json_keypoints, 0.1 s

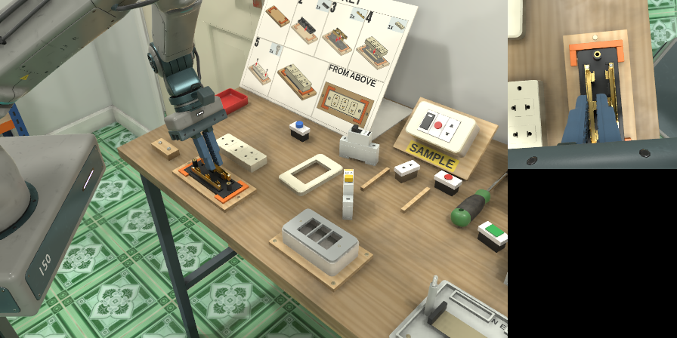R 375 254 49, 26 -26 -93, -71 -71 0, 9. Camera 551 -530 636, -10 79 -61, 99 5 -9
{"arm": {"points": [343.3, 285.7, 160.0, 385.1, 264.1, 48.7, 364.6, 243.8, 48.7]}}

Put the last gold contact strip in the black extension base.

{"arm": {"points": [343.4, 285.6, 155.9, 384.1, 263.2, 44.5, 365.6, 244.8, 44.5]}}
